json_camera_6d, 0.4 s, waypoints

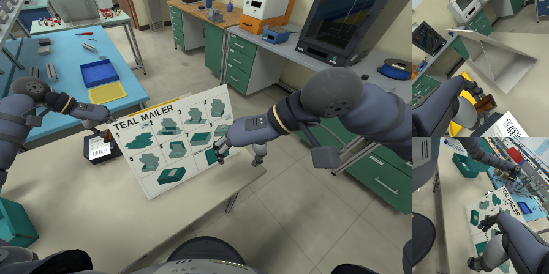R 80 57 386, 0 64 77, -98 -13 12, 66, tips 15 6 125, 23 87 125, 7 87 125, -10 40 66, -21 39 59. L -364 -13 580, 0 64 77, -96 21 -17, 26, tips 15 -25 124, 23 -67 126, 6 -67 125, -10 -43 56, -22 -42 51. Base. Head 2 50. Camera 587, 0 -64 -77
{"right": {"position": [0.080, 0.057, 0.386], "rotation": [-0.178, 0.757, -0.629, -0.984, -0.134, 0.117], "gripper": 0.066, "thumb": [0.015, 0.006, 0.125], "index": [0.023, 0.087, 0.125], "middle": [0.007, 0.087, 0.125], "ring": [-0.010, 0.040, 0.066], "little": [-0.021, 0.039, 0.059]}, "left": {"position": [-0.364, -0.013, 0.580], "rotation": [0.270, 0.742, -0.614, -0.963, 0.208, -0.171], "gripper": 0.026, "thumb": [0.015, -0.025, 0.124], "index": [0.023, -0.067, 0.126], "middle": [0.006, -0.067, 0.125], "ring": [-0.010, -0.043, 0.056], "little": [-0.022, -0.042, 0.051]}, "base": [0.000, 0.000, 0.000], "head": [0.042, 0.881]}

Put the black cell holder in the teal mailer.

{"right": {"position": [0.081, 0.057, 0.385], "rotation": [-0.175, 0.757, -0.630, -0.984, -0.133, 0.115], "gripper": 0.066, "thumb": [0.015, 0.006, 0.124], "index": [0.024, 0.087, 0.126], "middle": [0.007, 0.087, 0.125], "ring": [-0.010, 0.040, 0.066], "little": [-0.022, 0.039, 0.060]}, "left": {"position": [-0.364, -0.013, 0.579], "rotation": [0.261, 0.744, -0.615, -0.965, 0.198, -0.170], "gripper": 0.013, "thumb": [0.017, -0.047, 0.118], "index": [0.022, -0.055, 0.122], "middle": [0.006, -0.055, 0.121], "ring": [-0.010, -0.043, 0.055], "little": [-0.022, -0.042, 0.051]}, "base": [0.000, 0.000, 0.242], "head": [0.043, 0.881]}
